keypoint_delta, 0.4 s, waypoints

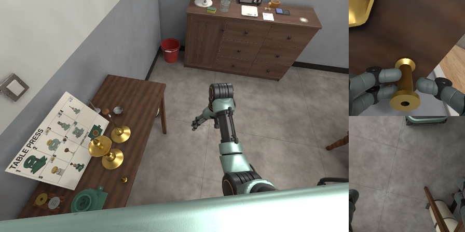R 166 675 379, 0 100 0, -100 0 -10, 126, tips 0 -75 146, 12 74 147, -12 74 147. L -718 877 -155, -28 96 -8, 18 -3 -98, 18, tips 0 19 129, 12 -15 131, -12 -17 130. Base. Camera 1693, 0 84 54, 100 0 0

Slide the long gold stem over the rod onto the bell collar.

R501500500500501500500500500 L500501500498500510501500492t500494500i500508500m500500500 B500500500
